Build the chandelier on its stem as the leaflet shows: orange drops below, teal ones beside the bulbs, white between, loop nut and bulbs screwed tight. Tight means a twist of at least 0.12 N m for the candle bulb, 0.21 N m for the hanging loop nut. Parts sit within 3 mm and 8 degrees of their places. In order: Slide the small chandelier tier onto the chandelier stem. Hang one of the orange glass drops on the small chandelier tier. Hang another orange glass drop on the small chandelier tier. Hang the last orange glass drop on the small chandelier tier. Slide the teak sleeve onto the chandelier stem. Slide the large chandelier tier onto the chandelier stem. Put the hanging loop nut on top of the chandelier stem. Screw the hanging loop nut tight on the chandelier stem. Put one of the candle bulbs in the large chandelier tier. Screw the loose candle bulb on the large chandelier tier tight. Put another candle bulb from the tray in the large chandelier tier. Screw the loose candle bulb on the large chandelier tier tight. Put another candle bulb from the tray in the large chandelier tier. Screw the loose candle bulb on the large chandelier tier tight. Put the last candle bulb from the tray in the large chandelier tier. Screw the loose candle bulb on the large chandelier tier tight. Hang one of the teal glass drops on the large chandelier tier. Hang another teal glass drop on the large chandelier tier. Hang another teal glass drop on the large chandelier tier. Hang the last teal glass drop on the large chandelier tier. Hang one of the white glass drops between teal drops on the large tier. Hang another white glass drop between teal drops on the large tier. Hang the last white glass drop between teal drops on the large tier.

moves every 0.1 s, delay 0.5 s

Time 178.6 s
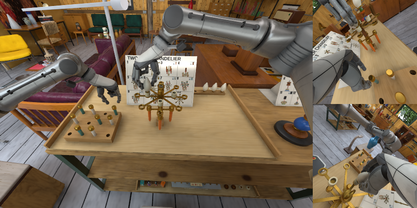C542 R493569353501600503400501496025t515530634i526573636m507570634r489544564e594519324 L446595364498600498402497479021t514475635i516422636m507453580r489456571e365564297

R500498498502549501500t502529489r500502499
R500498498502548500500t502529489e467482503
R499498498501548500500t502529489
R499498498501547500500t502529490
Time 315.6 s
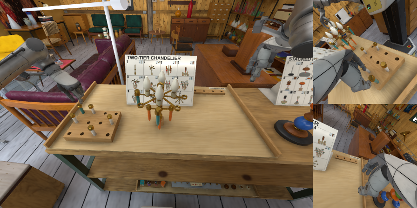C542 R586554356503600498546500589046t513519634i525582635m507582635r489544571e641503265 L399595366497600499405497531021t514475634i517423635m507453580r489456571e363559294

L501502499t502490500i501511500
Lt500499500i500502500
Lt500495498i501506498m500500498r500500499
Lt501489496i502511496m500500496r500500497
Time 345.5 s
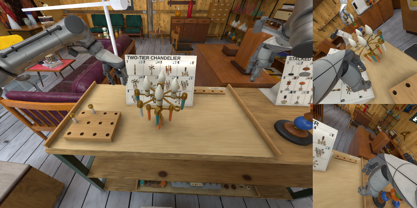C542 R586554356503600498546500589046t513519634i525582635m507582635r489544571e641503265 L451574370497600499400497505021t514475634i516423635m507453580r489456571e373545309

L457522492e487505481
Re499501503 L466517493e491503486
L476512495
L488506497
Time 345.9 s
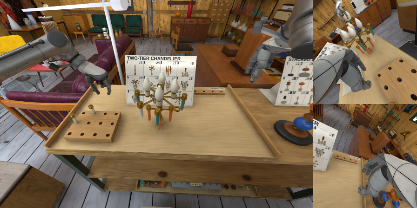C542 R586555356503600498546500589046t513519634i525582635m507582635r489544571e641503265 L433585368497600499400497505021t514475634i516423635m507453580r489456571e366547300

hold
hold
L501499499
hold
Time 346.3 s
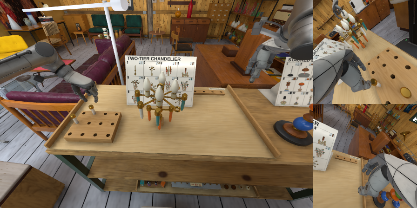C542 R586555356503600498546500589046t513519634i525582635m507582635r489544571e641503265 L415594365497600498400498505021t514475634i516423635m507453580r489457571e359548289

hold
hold
hold
hold
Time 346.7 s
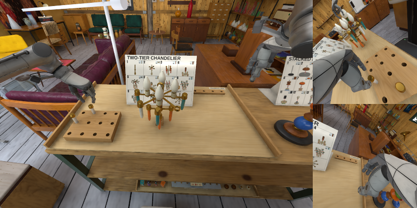C542 R586555356503600498546500589046t513519634i525582635m507582635r489544571e641503265 L414594365497600498400497505021t514475634i516423635m507453580r489457571e359548289

L502499499
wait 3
L500509499
L500518499t500498500i500501500
L500520500t501495500i500504500
L500515500t501492500i500508500
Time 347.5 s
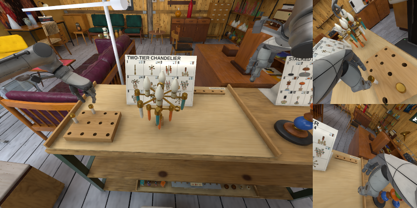C542 R586555356503600498546500589046t513519634i525582635m507582635r489544571e641503265 L414594365497600498400497505021t514475634i516423635m507453580r489457571e359548289

L501508500t502490500i501510500
Lt502490500i501511500
Lt500499500i500502500
Lt500495498i501506498m500500498r500500498
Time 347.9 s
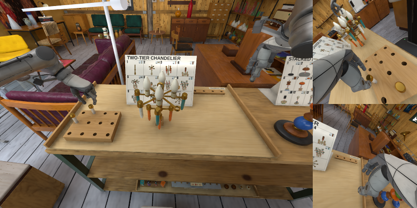C542 R586554356503600498546500589046t513519634i525582635m507582635r489544571e641503265 L414598365497600498400497505021t514475634i516423635m507453580r489457571e359550289

Lt501489496i502511496m500500496r500500497
Lt501487496i502512496r500500497
L500496499t501485496i501513496m500500497r500500497
L500482498t501485496m500500497r500500497
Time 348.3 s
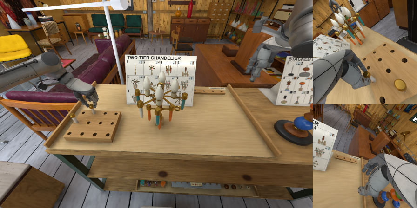C542 R586555356503600498546500589046t513519634i525582635m507582635r489544571e641503265 L415603365497600498400497505008t516467635i517431636m507453580r489457571e359552290

L500466498t501485496i502513496m500500497r500500497
L501453499t501486496m500500497r500500497e502481502
Re499500503 L504447500t501486496m500500497r500499497e504479506
L513447503t501486496m500500497r500499497
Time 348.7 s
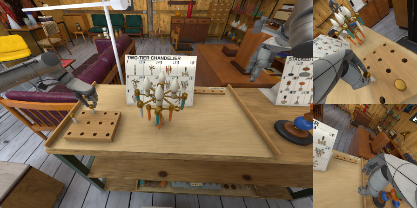C542 R586555356503600498546500589046t513519634i525582635m507582635r489544571e641503265 L415603365497600498400497505008t516467634i517432635m507453577r489456568e359552290

L523451506t501486496m500500497
L532456510t501486496m500500497r500499498
L539465511t501486496m500499498
L545474512t501486496m500499498r500499499
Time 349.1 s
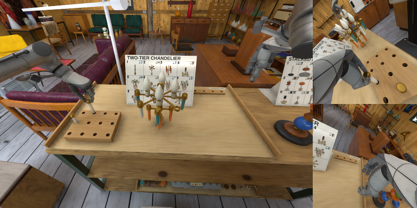C542 R586556356503600498546500589046t513519634i525582635m507582635r489544571e641504265 L415589365497600499400497505007t516466634i517432635m507453573r489456564e360546290

L549480512t501486496r500499499e526494530
L551485513t501486496e529494531
L552487513t501486496e531496530
L552487512t501486496
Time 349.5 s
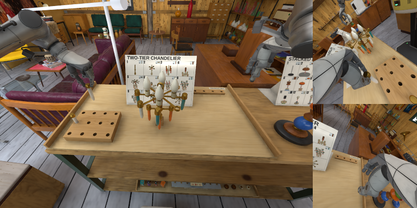C542 R586555356503600498546500589046t513519634i525582635m507582635r489544571e641504265 L425568369497600498400497505007t516466634i517432635m507452569r489455561e366540300

L551486512t501486496
L550485512t501486496
L550486512t501486496
L551487510t501486496e540491522
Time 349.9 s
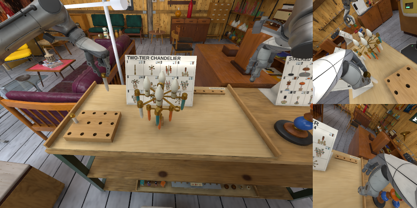C542 R586555356503600498546500589046t513519634i525582635m507582635r489544571e641504265 L446560375497600498400497505008t516466634i517432635m507451567r489454560e378538313

L552487507t501486496e540490519
L552487502t501486496e539490516
L551488496t501486496
L550487490t501486496
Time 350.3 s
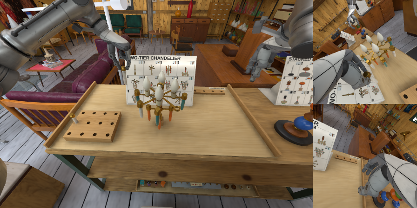C542 R586555356503600498546500589046t513519634i525582635m507582635r489544571e641503265 L468554381496600497400497505008t516466634i517432635m507451567r489454560e394535324

L549487486t501486496
L548486481501500499500t501486496
L546489479t501486496e528490505
L542500479t501486496e525495505
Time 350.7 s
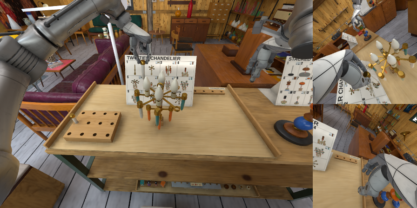C542 R585555356503600498546500589046t513519634i525582635m507582635r489544571e641504265 L488550383496600497400496505008t516466634i517432635m507451567r489454560e407531330

L536512482t501486496e519504504
L522520489t501486496
L508520494t501486496
L499513498t501486496
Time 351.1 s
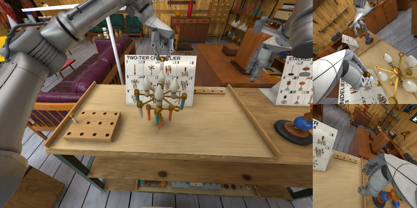C542 R585555356503600498546500589046t513519634i525582635m507582635r489544571e641503265 L513543377496600498400496505008t516466634i517432635m507451567r489454560e423526334

Lt501486496
Lt501486496
Lt501486496
Lt501486496
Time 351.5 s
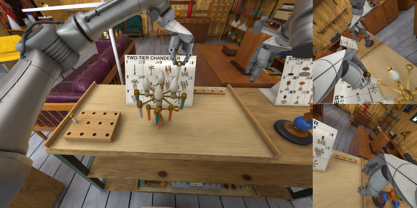C542 R585555356503600498546500589046t513519634i525582635m507582635r489544571e640503265 L526549371496600498400496505008t516466634i517432635m507451567r489454560e428528336

Lt501486496
Lt501486496
Lt501486496
Lt501486496
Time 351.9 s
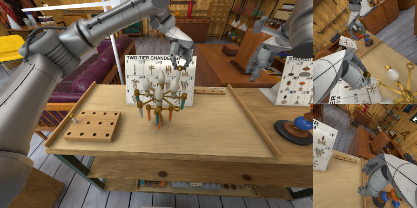C542 R585555356503600498546500589046t513519634i525582635m507582635r489544571e641503265 L526551371497600498400497505008t516466634i517432635m507451567r489454560e428529336

Lt501486496
Lt501486496
Lt501486496
L498499499t501486496
L497499498t501486496
Lt501486496
Lt501486496
L499499499t501486496
Lt501486496
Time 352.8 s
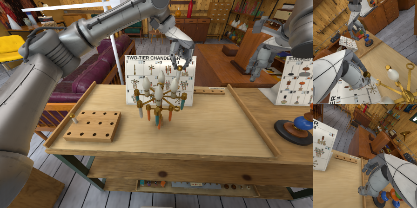C542 R585555356503600498546500589046t513519634i525582635m507582635r489544571e641503265 L526551371497600498400497505008t516466634i517432635m507451567r489454560e427529336

L500500499t501486496
L500503499500500499500t501486496
L500510499t501486496
L499521499t501486496
L498530499t501486496
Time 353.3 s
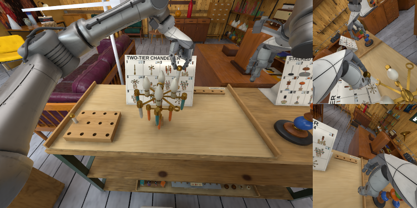C542 R585555356503600498546500589046t513519634i525582635m507582635r489544571e641503265 L525551371497600498400497505008t516466634i517432635m507451567r489454560e427529336

L498536500t501486496
L498533500t501486496
L498527499t501486496e496514500
L498517498t501486496
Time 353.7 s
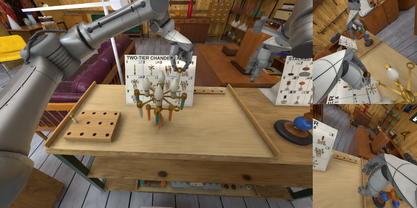C542 R585555356503600498546500589046t513519634i525582635m507582635r489544571e641503265 L526555371498600498400498505008t516466634i517432635m507451567r489454560e427531336

L498507499t501486496
Lt501486496
Lt501486496
Lt501486496
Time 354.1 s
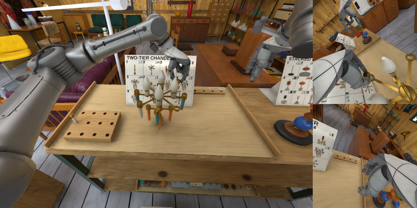C542 R585554356503600498546500589046t513519634i525582635m507582635r489544571e641503265 L526570372498600498400498505008t516466634i517432635m507451567r489454560e424540336

Lt501486496
Lt501486496
L499499498t501493498i501507498
Lt500500499i500501500
L499500499t500501500i500499500
hold
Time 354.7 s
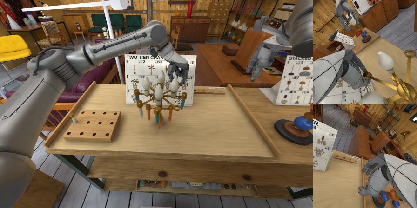C542 R585554356503600498546500589046t513519634i525582635m507582635r489544571e641503265 L525572372498600498400498505008t516466634i517432635m507451567r489454560e424541337

Lt500501500i500499500
Li500499500
L499489498t499505500i500495500m500500501r500500501
L499473498t499507500i500493500m500501506r500502505
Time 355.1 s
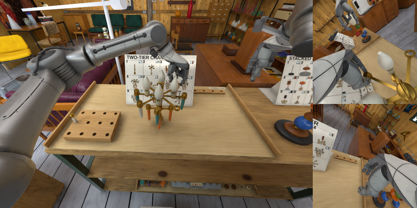C542 R585554356503600498546500589046t513519634i525582635m507582635r489544571e641503265 L525572372498600498400498505010t516467634i517431635m507451567r489454560e423541337

L496458498m500502508r500501506
L489449497m499502508r500501506
L476451494500500501500m499500506r500501506
L461462491m500499504e475480491
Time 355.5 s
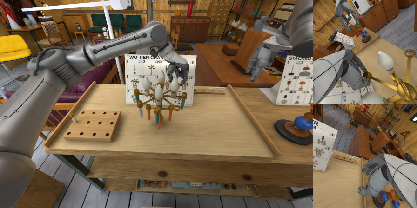C542 R585554356503600498546500589046t513519634i525582635m507582635r489544571e641503265 L525572372498600498400498505012t515469634i517430635m507451567r489454560e424541337

L451477490m500500502r500501503e463489488
L445491490m500500502e457500486
L443503491r500500501e454508483
L444509491e455510481
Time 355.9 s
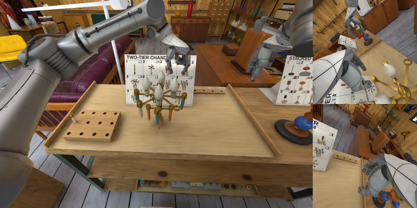C542 R585554356503600498546500589046t513519634i525582635m507582635r489544571e640503265 L520552371497600499400497505021t514475634i517423636m507454577r489456568e422531335

L445512490
L444511489
L444511489
L443510489
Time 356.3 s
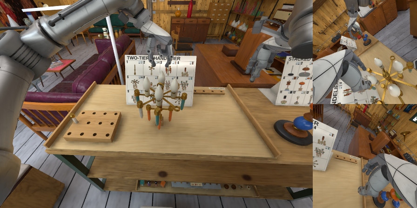C542 R585555356503600498546500589046t513519634i525582635m507582635r489544571e641504265 L499547367497600499400498505021t514476634i517423636m507453580r489457571e404530328

L442511489e463504468
L442511488
L443511488
L445511489
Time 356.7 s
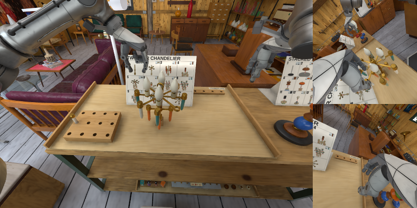C542 R586555356503600498546500589046t513519634i525582635m507582635r489544571e641504265 L478551363497600499400497505021t514476634i517423636m507453580r489456571e389533321

L445511490
L444511490
L443511490e480495465
L443512490
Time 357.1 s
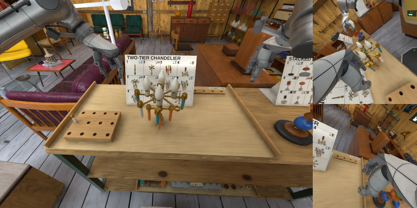C542 R586554356503600498546500589046t513519634i525582635m507582635r489544571e641504265 L451556358497600499400498505021t514476634i517423636m507453580r489456571e369535303

L445514490
L447517490
L452525491
L460536491
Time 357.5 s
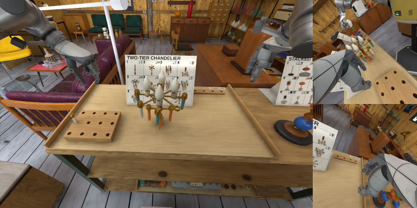C542 R586555356503600498546500589046t513519634i525582635m507582635r489544571e641504265 L428561354498600499400498505021t514476634i517423636m507453580r489456571e359535287

L473544494
L487548497
L497544500
L501534500e500508503
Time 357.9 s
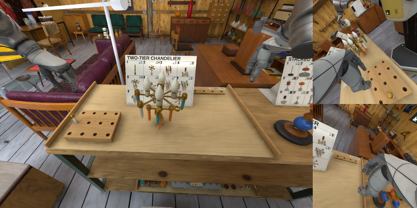C542 R586555356503600498546500589046t513519634i525582635m507582635r489544571e641504266 L407567351498600499400498505021t514476634i517423636m507453580r489456571e355534277

L501520499e500506502
L501507499e500504501
hold
hold
